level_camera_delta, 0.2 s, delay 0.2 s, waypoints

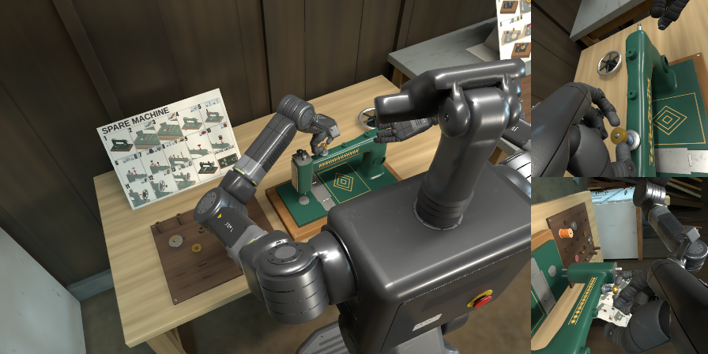R 260 755 793, -54 68 50, -78 -18 -60, 10, tips 15 29 124, 15 64 125, 6 43 75, -10 40 66, -22 39 59. L 103 799 809, 0 100 0, -65 0 -76, 11, tips 18 -29 107, 18 -66 108, 7 -44 70, -10 -41 63, -22 -40 56. Base. Camera 1036, -6 75 66, 100 8 0

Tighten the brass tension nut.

R500500499499500499501t500500500i499501501m500500500r500500499l500500500 L500500500500500500489t500490498i500511498m500500499r500500499l500499500 B500500500
